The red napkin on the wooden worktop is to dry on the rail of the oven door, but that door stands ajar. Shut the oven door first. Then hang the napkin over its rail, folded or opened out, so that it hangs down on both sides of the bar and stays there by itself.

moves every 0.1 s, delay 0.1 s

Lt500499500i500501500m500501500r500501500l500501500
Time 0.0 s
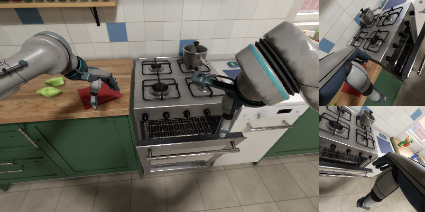C541 R542566321500600501543499590093t515490622i521603619m504605623r487605619l472601598e607541261 L453578358501600500457501410093t515510622i521397619m504395623r487394619l472398598e384554275

R501504502500499500500 Lt500488500i500511503m500512500r500512500l500508504
R503511504500498500500 Lt500489502i500505502m500503501r500506500l500504502
R507523509500496500500 Lt500496500m500504500r500504500
R511537516500494500500 Lt500497499i500501500m500504499r500503500l500503502
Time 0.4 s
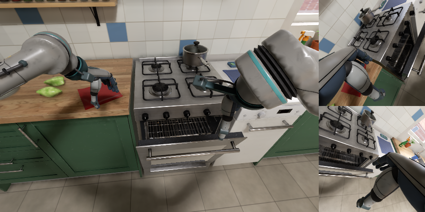C541 R543570322500600501541499591093t515490622i521603619m504605623r487605619l472601598e608543261 L453578358501600501457501410083t515500623i521403621m504401624r488402620l472404601e384554275

R514546520500493500500 Lt500500499i500503501m500503499r500504500
R515550521500492500500 Lt500497500m500504500l500501500
R514550520500491501500 Lt500498500i500501500m500502500r500502500l500501501
R514550521500491501500e512532495 Lt500496500
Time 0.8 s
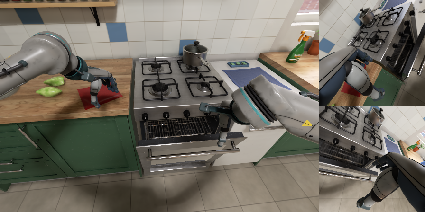C541 R548590331501600500530500595093t515490622i521603619m504605623r487605619l472602598e613554261 L453578358501600500457501410079t515499622i521405622m504405623r488406620l472405602e384554275

R515551521501491500500 Lt501482499i500508501m500506500
R515551521501492500500 Lt500499500i500501500m500501500
R515551522500492500500 Lt500504500i500501500
R515551522500491500500
